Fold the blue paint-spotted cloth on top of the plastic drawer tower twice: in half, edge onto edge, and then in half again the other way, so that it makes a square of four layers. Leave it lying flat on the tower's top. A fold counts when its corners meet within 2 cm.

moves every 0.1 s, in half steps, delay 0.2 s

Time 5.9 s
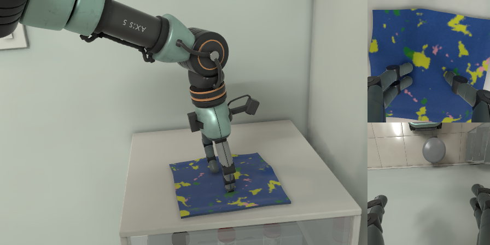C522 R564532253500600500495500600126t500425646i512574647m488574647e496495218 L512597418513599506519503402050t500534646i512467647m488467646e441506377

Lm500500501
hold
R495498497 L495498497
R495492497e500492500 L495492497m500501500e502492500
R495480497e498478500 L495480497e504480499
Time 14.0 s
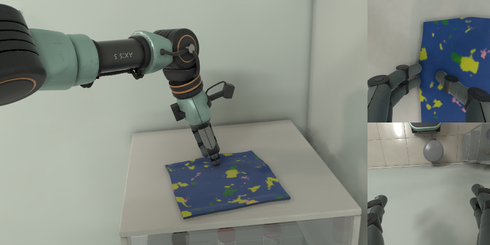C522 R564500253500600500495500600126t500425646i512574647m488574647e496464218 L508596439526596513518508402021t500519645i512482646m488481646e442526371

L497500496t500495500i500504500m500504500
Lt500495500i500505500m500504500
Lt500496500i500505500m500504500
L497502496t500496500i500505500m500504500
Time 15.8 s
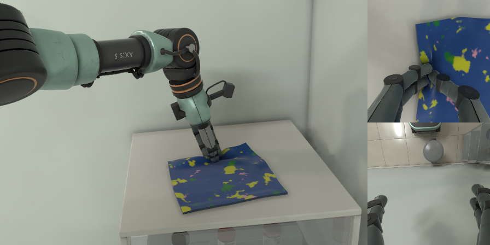C522 R564500253500600500495500600126t500425646i512574647m488574647e496464218 L508596439526596513518509402000t500508647i512497647m488492648e442526371

hold
hold
L496490499509500502500
L496484501519500504500
L496486503528502506500t500493497i500502499
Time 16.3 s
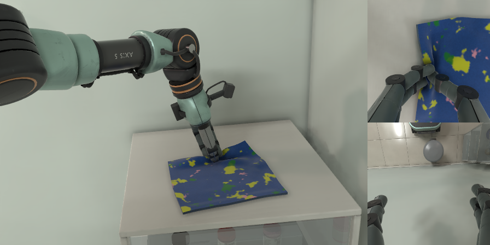C522 R564500253500600500495500600126t500425646i512574647m488574647e496464218 L508596439526596513518509402000t500507646i512501646m488491648e442526371

L496492503527502504500t500495498i500501500m500507498
L498494500519502502500
hold
L498496498
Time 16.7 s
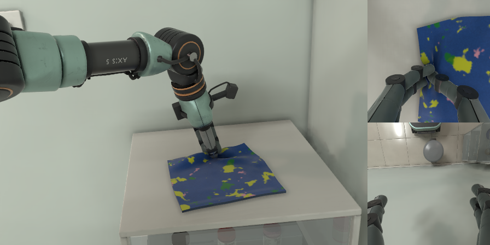C522 R564500254500600500495500600126t500425646i512574647m488574647e496464218 L508595441523593529516526405000t500507646i512501646m488491648e434527372

hold
L497496496
L498484488496498499500
L501472475491494498500
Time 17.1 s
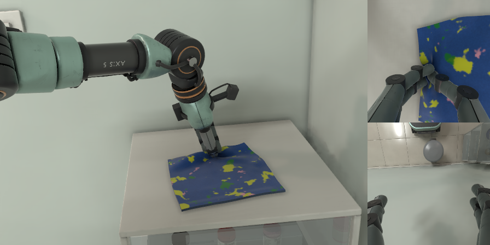C522 R564500254500600500495500600126t500425646i512574647m488574647e496464218 L508595441522592532516529406000t500507646i512500647m488491648e433527372

L503458465487492497500
L505452454485494497500
L507450447487496497500
L509456437
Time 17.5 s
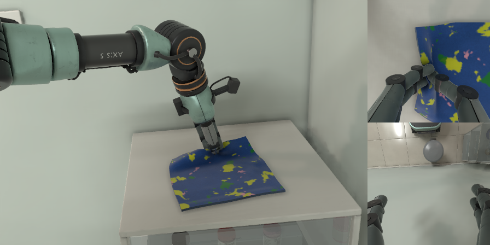C522 R564500254500600500495500600126t500425646i512574647m488574647e496464218 L508590437523593527519523405000t500507646i512500647m488491648e431524374

L512474430502498502500t500494497
L515494423513500503500t500493497i500502498m500508497
L515514425522500506500t500494497m500507497
L512528432526500507500t500495498i500502499
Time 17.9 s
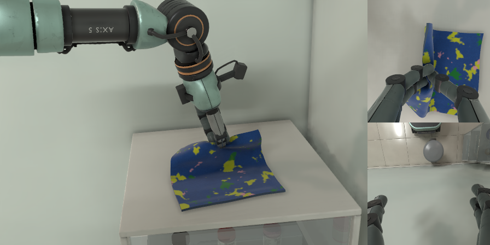C522 R564500254500600500495500600126t500425646i512574647m488574647e496464218 L511582424523594524522519404000t500507646i512500647m488491648e425516377

L513534444527500504500
L509534457526500505500
L507534466521500504500
L504530473517500505500i500502499
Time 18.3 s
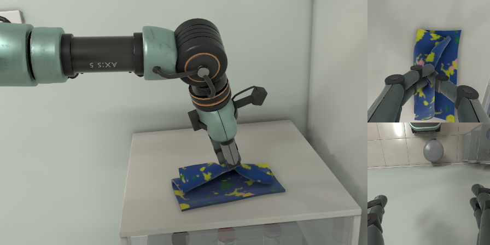C522 R564500253500600500495500600126t500425646i512574647m488574647e496464218 L514587411519590540520537409000t500507646i512500646m488491648e425526373

L501516485511500502500
hold
L498498498
hold
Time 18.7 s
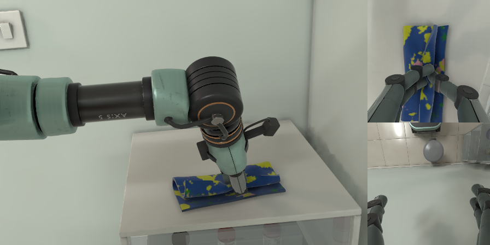C522 R564500253500600500495500600126t500425646i512574647m488574647e496464218 L516594406517585551519548414000t500507646i512500646m488491648e427539365

hold
hold
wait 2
Li500501499m500506497
Lt500500499i500496500m500502498
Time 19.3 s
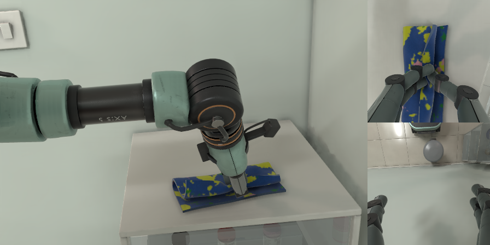C522 R564500253500600500495500600126t500425646i512574647m488574647e496464218 L516594406517584551519548414000t500507646i512500646m488491648e427539365

Lt500508499i500488500m500495498
Lt500512500i500485501m500491499
Lt500512500i500486501m500491500
Lt500507500m500494500
Lt500502500i500496500
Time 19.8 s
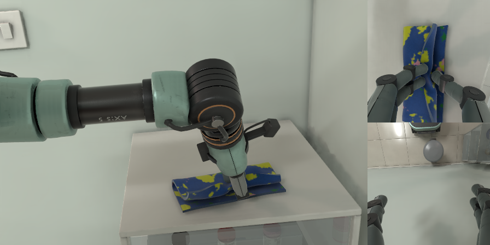C522 R564500253500600500495500600126t500425646i512574647m488574647e496464218 L516594406517584551519548414011t500515646i512488647m488486647e427539365

hold
L498496498498500500500
L497494496491500498500
L497492495483500495500t500505500i500495500m500495500
L498492488474500493500t500507500i500493500m500493500
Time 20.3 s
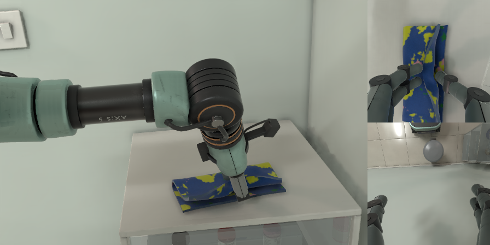C522 R564500253500600500495500600126t500425646i512574647m488574647e496464218 L516594406517585551519547414020t500519646i512482647m488482646e427539365

L502492479472500494500
L505496466481500496500
L506494458491498498500
L499478465498486498500
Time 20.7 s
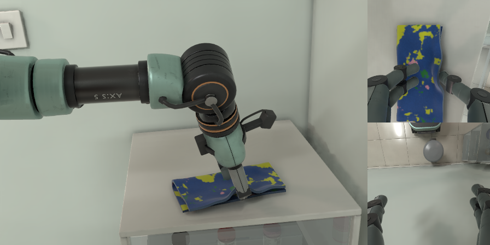C522 R564500254500600500495500600126t500425646i512574647m488574647e496464218 L516593404520591537521533408031t500525646i512477647m488476646e426533370

L492460479498474498500
L484454493498466498500
L480460502498464498500
L479472508498464498500
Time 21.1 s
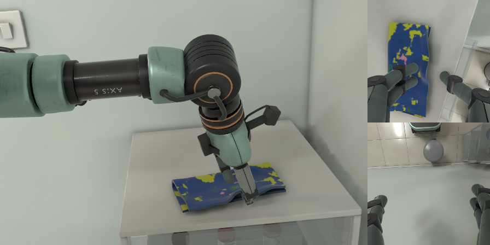C522 R564500253500600500495500600126t500425646i512574647m488574647e496464218 L517589397518592534530528409034t500526646i512475647m488475647e426533370

L479482508496464499500
L479488508496464499500
L479490508498464500500
L479492508498464500500
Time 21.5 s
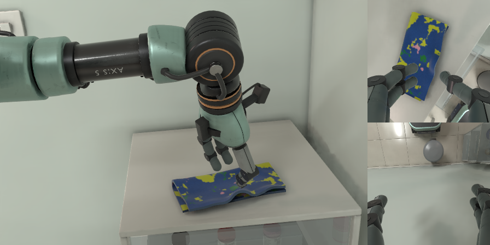C522 R564500254500600500495500600126t500425646i512574647m488574647e496464218 L513584399510593536553525419034t500526646i512475647m488475647e427529372

L477494509498464498500
L477496509498464498500
L477496509498464498500
L479498506498464498500
